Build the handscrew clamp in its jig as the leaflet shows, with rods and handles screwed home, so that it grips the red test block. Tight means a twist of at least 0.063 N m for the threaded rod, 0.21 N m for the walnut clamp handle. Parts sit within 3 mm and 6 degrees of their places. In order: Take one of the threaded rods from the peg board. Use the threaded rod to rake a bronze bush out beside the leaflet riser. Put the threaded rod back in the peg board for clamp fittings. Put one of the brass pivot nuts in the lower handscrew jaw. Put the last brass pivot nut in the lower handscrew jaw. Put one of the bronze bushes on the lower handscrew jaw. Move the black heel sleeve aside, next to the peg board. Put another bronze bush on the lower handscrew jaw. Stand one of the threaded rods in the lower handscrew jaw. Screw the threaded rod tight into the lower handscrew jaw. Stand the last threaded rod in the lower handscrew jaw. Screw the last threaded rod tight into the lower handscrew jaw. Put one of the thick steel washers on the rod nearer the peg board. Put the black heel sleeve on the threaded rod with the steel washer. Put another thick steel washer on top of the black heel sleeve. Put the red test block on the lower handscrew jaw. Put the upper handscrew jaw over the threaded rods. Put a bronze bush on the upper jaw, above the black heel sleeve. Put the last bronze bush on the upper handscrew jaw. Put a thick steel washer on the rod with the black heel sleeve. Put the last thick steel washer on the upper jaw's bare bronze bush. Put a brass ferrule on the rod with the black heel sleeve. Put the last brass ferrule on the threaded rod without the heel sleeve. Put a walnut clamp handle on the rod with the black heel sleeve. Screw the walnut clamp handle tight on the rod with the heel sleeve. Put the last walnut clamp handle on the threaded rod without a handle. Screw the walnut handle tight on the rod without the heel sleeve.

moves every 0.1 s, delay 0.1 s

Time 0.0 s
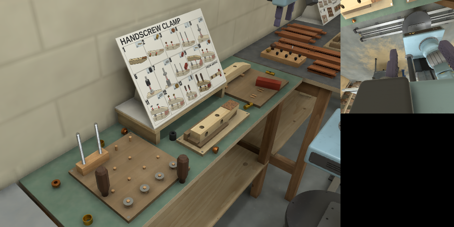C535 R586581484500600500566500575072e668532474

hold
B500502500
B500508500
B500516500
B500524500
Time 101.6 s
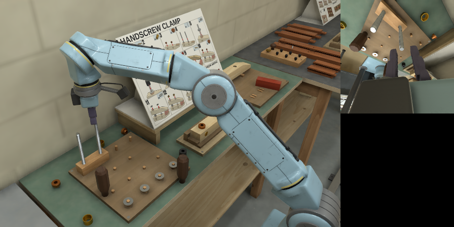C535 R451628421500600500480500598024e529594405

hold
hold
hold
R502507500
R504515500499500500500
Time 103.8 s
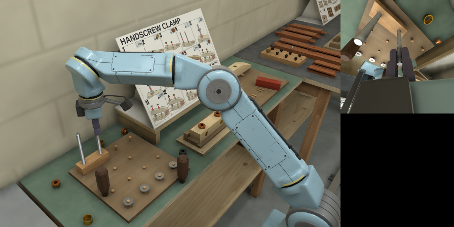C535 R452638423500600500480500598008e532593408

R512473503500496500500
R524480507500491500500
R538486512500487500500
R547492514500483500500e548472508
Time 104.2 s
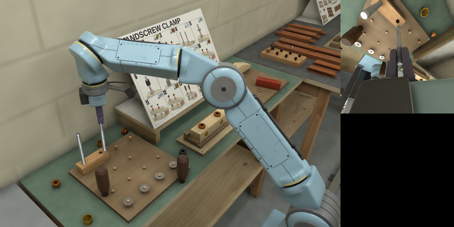C535 R457628424500600500474500597008e536589407

R551495515500482500500e551473506
R551495515500482500500
R550494515500482500500
R550494515500482499500
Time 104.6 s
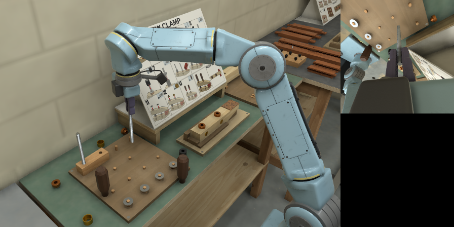C535 R479625430499600500449500586008e558577408

R551495515500481499500
R549495516500481500500
R547495517500482500500
R548495518500482500500
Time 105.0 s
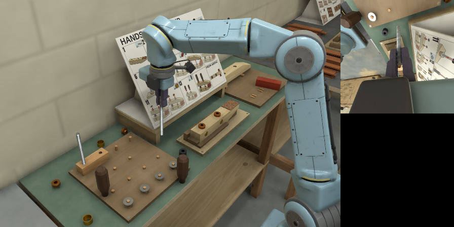C535 R501623437500600500427500568008e575569402

R549496521500482500500
R547497523499483500500
R539502521499485499500
R528506515500488499500
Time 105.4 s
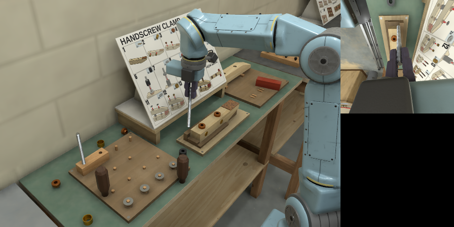C535 R522621446499600500411500546008e585566393

R514505508500494500500
R505501503
hold
hold
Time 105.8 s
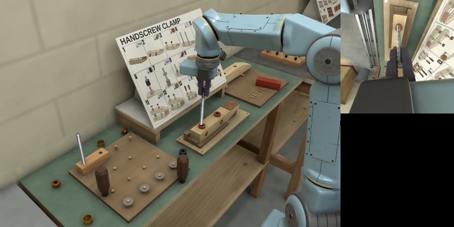C535 R530623450500600499407500536008e587565391

R500504501
R500508503
R500510503
R500510501
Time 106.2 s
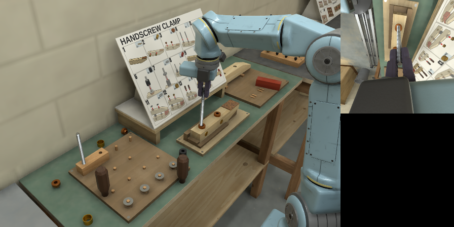C535 R530625451500600499407500536008e587565392

R500508500
hold
hold
R499507501
R498505502500500499500
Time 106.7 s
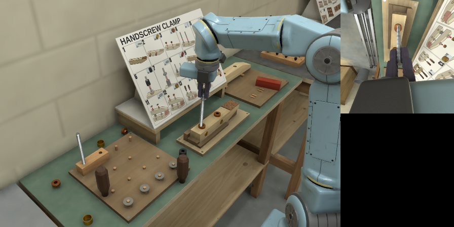C535 R530625451500600500407500536008e587565392

hold
hold
hold
R501505500
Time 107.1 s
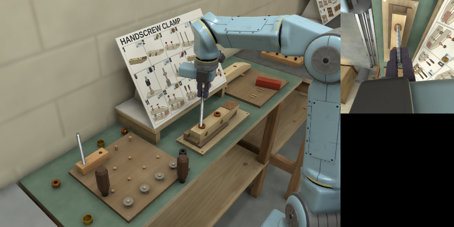C535 R530625451501600499407501536008e587566393

R503505498
hold
hold
hold
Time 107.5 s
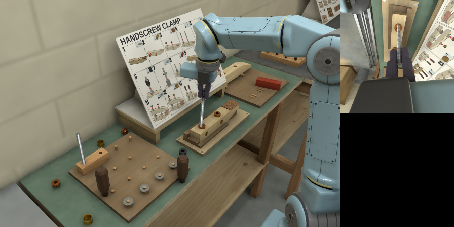C535 R531625451499600501407499536008e587565391

R499505500
R498505499
R498505499
hold
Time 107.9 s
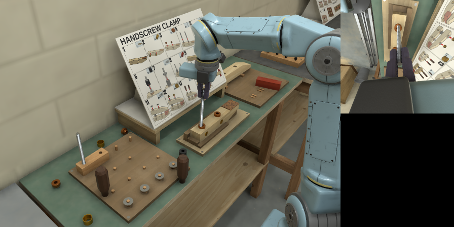C535 R530625451500600501407500536008e587565392

hold
R501505502
R502505503
R502505503
hold
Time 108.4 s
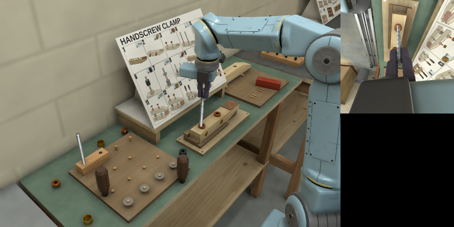C535 R530625451500600500407500536008e587565392

hold
R500505501
R498505500
R497505500
R496505500
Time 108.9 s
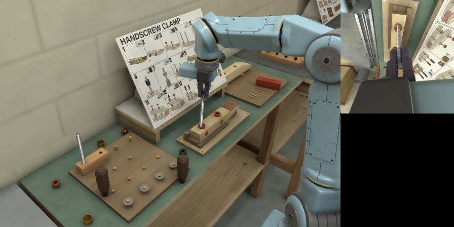C535 R530625451500600500407500536008e587566393

R497505500
hold
hold
R499505499
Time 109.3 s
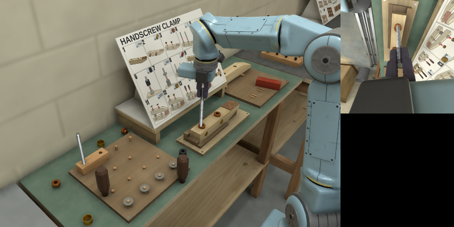C535 R530625451501600500407501536008e587566393

R501505498
R501505497
R502505497
hold
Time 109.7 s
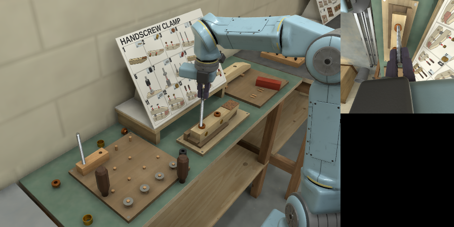C535 R530625450500600501407500536008e587565392

hold
hold
R501505500
R502505501
R503505502
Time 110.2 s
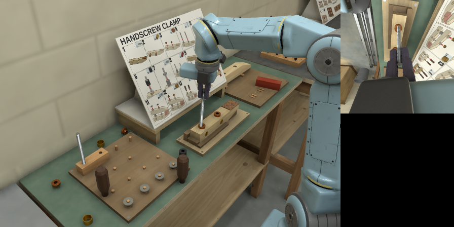C535 R530625450500600501407499536008e587565391

R503505503
hold
hold
hold
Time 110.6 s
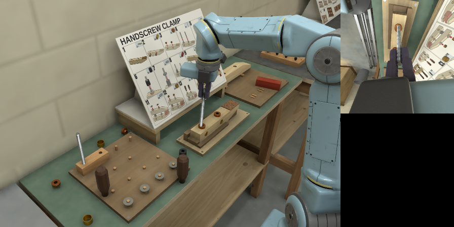C535 R531625451499600500407499536008e587565392

R501505502
R500505503
R499505503
R499505503
R499505503
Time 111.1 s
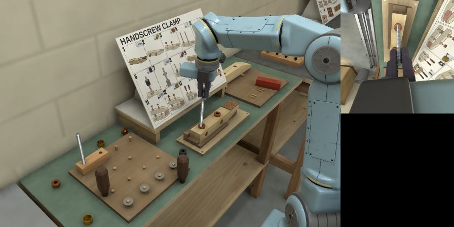C535 R531625451500600499407500536008e587565393

hold
hold
hold
R498505501
R497504500
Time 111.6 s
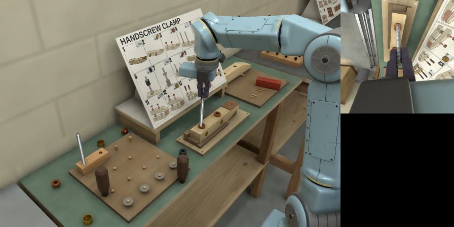C535 R530625452500600499407501536008e587566394

hold
hold
hold
R498505499
R499505498
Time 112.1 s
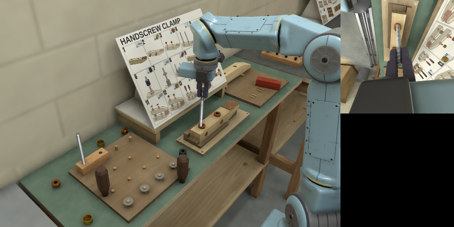C535 R530625452501600500407501536008e587566394

R499505496
R499505496
hold
hold
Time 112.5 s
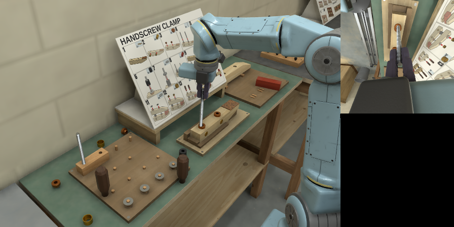C535 R530625451501600501407500536008e587565392

R500504499
R502504499
R503504499
R504504499
hold
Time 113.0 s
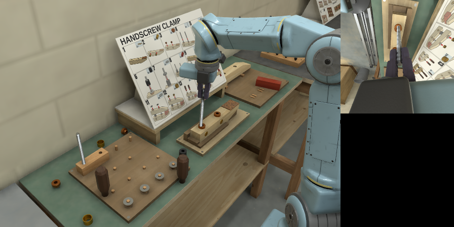C535 R530625450499600501407499536008e587565391

hold
hold
R501504501
R501504503
R501504504
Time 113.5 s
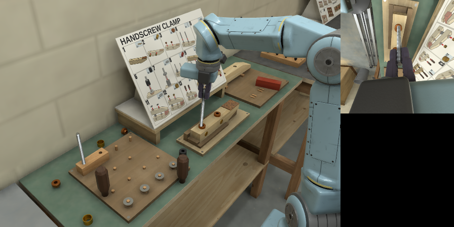C535 R531625450499600501407499536008e587565391

R501504504500500499500
R501504503
hold
R501504502
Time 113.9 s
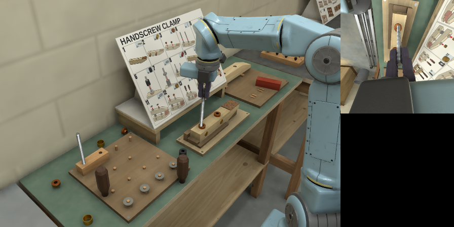C535 R531625451499600499407500536008e587565393

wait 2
R501500500
R500497499
R500497498502500499500
R500499499503500499500
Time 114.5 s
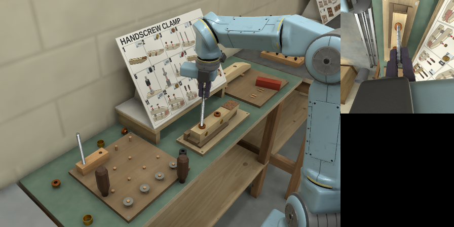C535 R531625451500600500407500536008e587565392

hold
hold
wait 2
R501500501
hold
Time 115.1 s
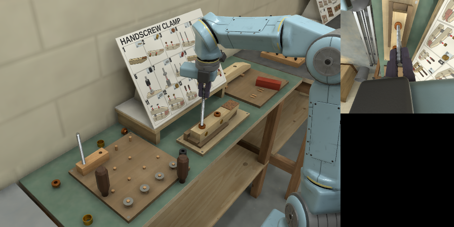C535 R531625451501600502407500536008e587565391

hold
R500502500
R500504500
R500506500
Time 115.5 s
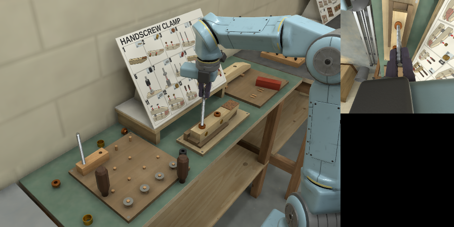C535 R531626451501600502407500536008e587565391

R500505500
hold
hold
hold
R499508499
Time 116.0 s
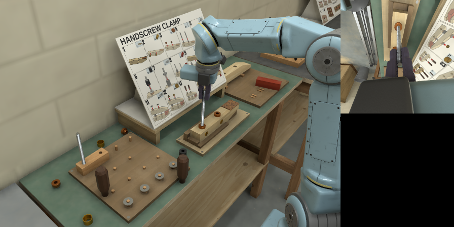C535 R531627451501600502407500536008e587565391

R499516499501500500500
R500515499
R500510499
R500508500
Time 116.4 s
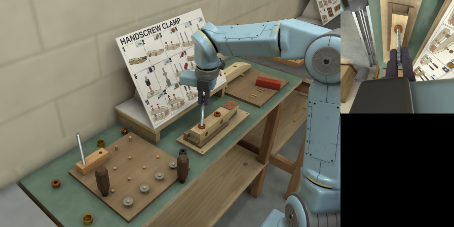C535 R531632451501600503407500536008e587565392

R500508500
R500506500
hold
hold
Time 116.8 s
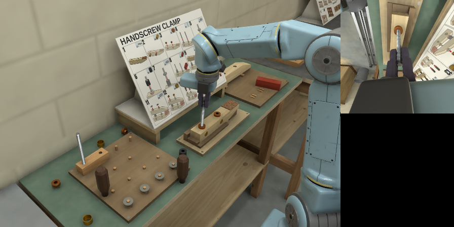C535 R531634451501600503407499536008e587565392

R499504498500521499500
R499502497500543499500
R499502496500549499500
R498502496500550499500
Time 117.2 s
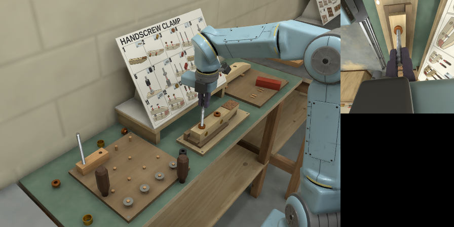C535 R531634451502600502422500563008e587565392

R498502497500549499500
R498502497500549499500
R497502497500549499500
R497502498499549499500
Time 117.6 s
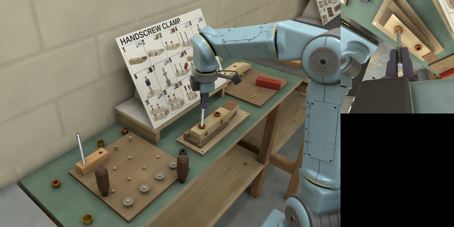C535 R530634450503600501496499600008e585566392

R497502498499551499500
R497502499499552499500e499501505
R497502499499551499500
R497502500499551500500
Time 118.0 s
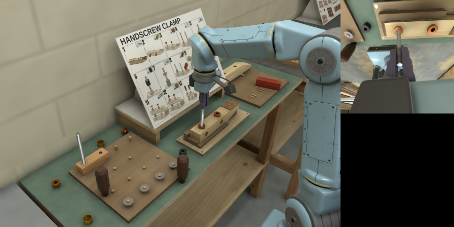C535 R529634450502600499567500574008e584566393

R497501500499550500500
R497501500499551500500
R497501501499551500500
R498501501499551500500
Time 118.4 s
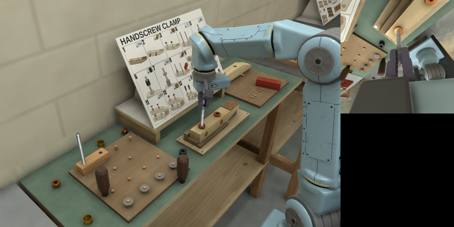C535 R529634450500600498599500517008e584566393

R498501501499550500500
R499501501499550500500
R499501501499550500500
R500501501499549501500
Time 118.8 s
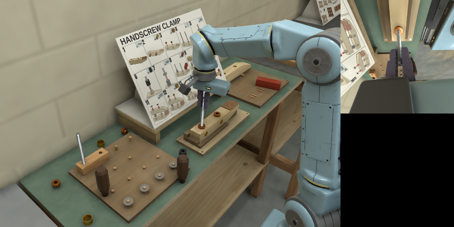C535 R529634451499600498583500444008e583566393

R500501501499549501500
R500501501499548501500
R501501501500549501500
R501501500500548501500
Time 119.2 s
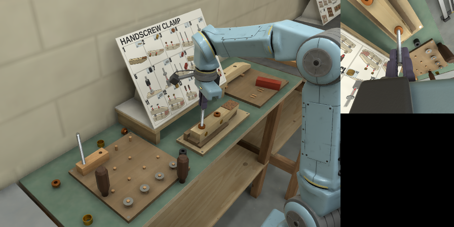C535 R529634452497600500522500403008e583566391

R501501500500549501500
R501501500500549500500
R501501500500546500500
R501501499500530501500
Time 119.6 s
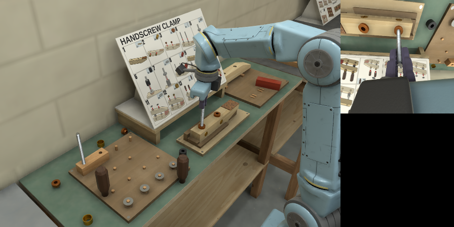C535 R530634452498600502451500413008e583565390

R500501499500511501500
hold
hold
R499501500500499500515
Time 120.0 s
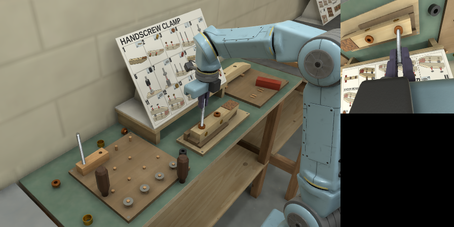C535 R530634452498600502429500430008e583565389

R499501500500499500505
hold
R500501499
R500501499500500500507
